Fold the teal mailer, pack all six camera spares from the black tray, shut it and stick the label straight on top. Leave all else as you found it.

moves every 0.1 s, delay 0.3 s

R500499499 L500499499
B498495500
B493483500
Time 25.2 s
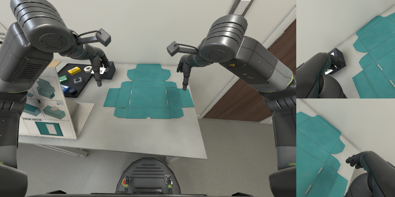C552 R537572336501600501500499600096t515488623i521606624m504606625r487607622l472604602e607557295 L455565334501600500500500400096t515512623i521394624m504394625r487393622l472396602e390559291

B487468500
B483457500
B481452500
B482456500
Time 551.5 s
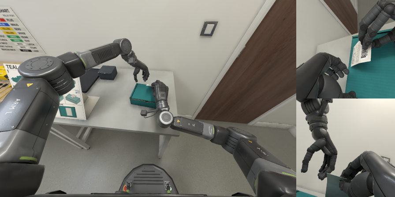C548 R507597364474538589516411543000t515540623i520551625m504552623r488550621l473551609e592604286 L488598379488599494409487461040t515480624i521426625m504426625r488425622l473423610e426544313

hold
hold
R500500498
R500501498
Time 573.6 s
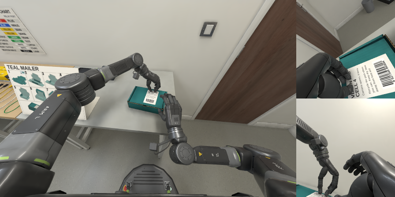C548 R516594327472539588514411544060t515509624i521584625m504584625r487585622l473587609e605607270 L508612371501600499400501505010t515466624i521441625m504442625r488440622l473438609e437559316

Lt499502500i500495501m500493502r500498500l500498500
Lt500508500i500489501m500487502r500492500l500492500
Lt500516500i500482500m500480501r500488500l500490500
Lt500522499i500476499m500475499r500485500l500487500
Lt499520499i500478499m500480499l500489500
Lt499515499i500485499m500485500
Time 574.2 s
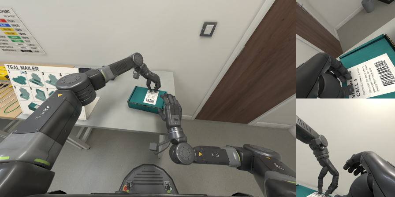C548 R516594327472539588514411544060t515509624i521584625m504584625r487585622l473587609e605607270 L508612371501600499400501505018t515469624i521437625m504436625r488435622l473433609e438559316

hold
Lt500497501i500497500m499496501
Lt500492501i500508501m499497501
Li500510501m499499502
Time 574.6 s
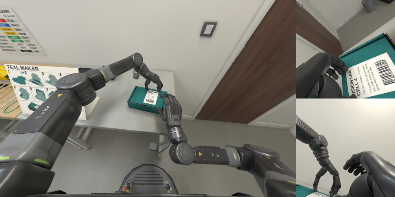C548 R516594327472539588514411544060t515509624i521584625m504584625r487585622l473587609e605607270 L508612371501600500400501505060t515490623i521415624m504416624r487423622l473421609e438559315

Lt501488500i500507501m500500501r500498500l500499500
Lt501488499i500507500m500504500r500500499l500500499
Rt500495500i500505500m500505500r500505500l500505499 L499501499t501487499m500505500l500501500
L500496499t501486498i500507500r500501500
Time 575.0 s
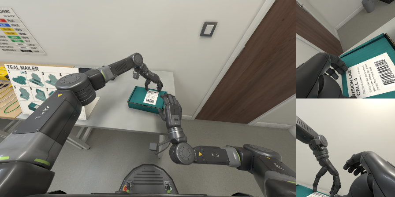C548 R516594327472539588514411544060t515509624i521584625m504584625r487585622l473587609e605607270 L508612371501600500400501505056t515487624i521417625m504416625r487422622l473420609e438559316

Rr500504500 L501491499t501486498i500507500e500492501
Rt500493500i500507500m500507500r500507500l500505498 L501485499t500508500i500498500m500499500r500497500l500497500e500489501
Rt500496500i500505500m500504500r500505500l500503499 L499482499500499500500t499515501i500493500m500496500r500495500l500494500e497489501
Rt500491500i500509500m500508500r500508500l499507497e500498502 L497479498500498499500r500495500e493489500
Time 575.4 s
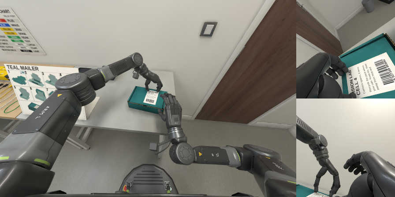C548 R516594327472539588514411544067t515506624i521588625m504588625r487588622l473591609e605607270 L508612371501600499400501505042t515479624i521422625m504421625r487422621l473421609e438559315

Rt500497500i500503500m500503500r500503500l500503499 L493480497500497499500t500505500i500497500m500498500r500498500l500498500
Rt500493500i500507500m500508500r500507500l500506497 L489476496501495499500t500506500i500495500m500495500r500495500l500496500
Rt500491498i500508499m500510500r500508500l500507496 L486477494500493499500l500496500
L484474493500491498500t500509500i500492500m500492500r500492500l501495499
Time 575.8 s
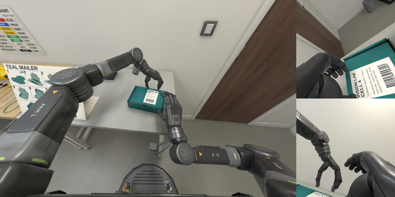C548 R516593327472539588514411544084t515497625i521597625m504596625r487597622l472597606e605606270 L507605371501600499400501503055t515488624i521418625m504418625r487417622l472415609e435553315

Rr500505500 L482473492500490497500t500503500i500497500m500497500r500497500l500498500
Ri500501500 L480473492501489497500t500506500i500494500m500494500r500493500l500494498
L480474492500489498500t500503500i500497500m500497500r500497500l500497499
L480474492500489498500t500508500i500492500m500492500r500492500l500493497e473483489
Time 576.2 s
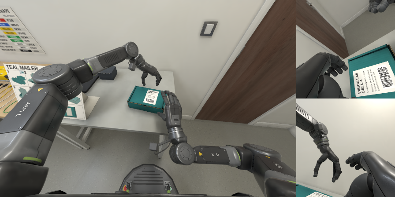C548 R516594327472539588514411544096t515489623i521605624m504605625r487604622l472604603e605606270 L503597369502600500400502495066t515494624i521413625m504412625r487412622l473411609e427550314

L481476492500490498500t500503500i500497500m501497500r500498500l500497499e474484488
L482477492500490497500t500507500i500494500m501493500r500493500l499494497e476486488
L484482492500491498500t501503500i500497500m500497500r500497500l500498499
L486481494500492498500t501508499i500496500m500492500r500492500l500494497
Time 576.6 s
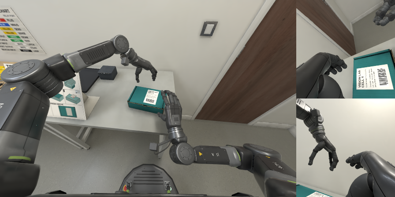C548 R516594327472539588514411544096t515488623i521606624m504606625r487607622l472605602e605606270 L496587366505600501402506480079t515500624i521406625m503406625r487406622l473405607e415545310

L490490495500495499500t500507499i500494499m500493500r500493500l500495497
L495494497t500506499i500494499
L499498498
hold
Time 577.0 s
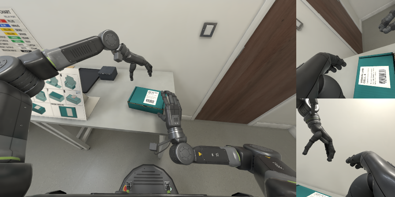C548 R516594327472539588514411544096t515488623i521606624m504606625r487607622l472605602e606606271 L489579364509600502406509466095t515508624i521399625m504398625r487397622l472398604e405540305

hold
hold
hold
L500499499
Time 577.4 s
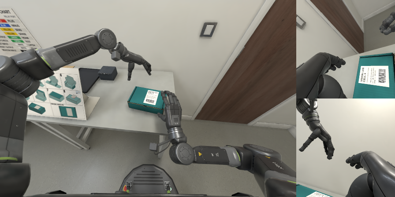C548 R516594327472539588514411544096t515488623i521606624m504606625r487607622l472605602e605606270 L488578364509600503407509466096t515513623i521395624m504394625r487394622l473399604e405540304

hold
hold
hold
hold
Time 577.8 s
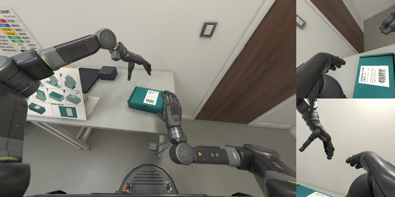C548 R516594327472539588514411544096t515488623i521606624m504606625r487607622l472605602e605606271 L488578364509600503407509466096t515513623i521395624m504394625r487394622l473399604e405540304

hold
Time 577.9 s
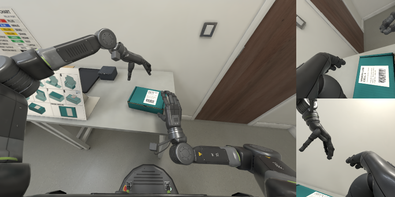C548 R516594327472539588514411544096t515488623i521606624m504606625r487607622l472605602e605606271 L488578364509600503407509466096t515513623i521395624m504394625r487394622l473399604e405540304

hold
hold
hold
hold
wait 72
done
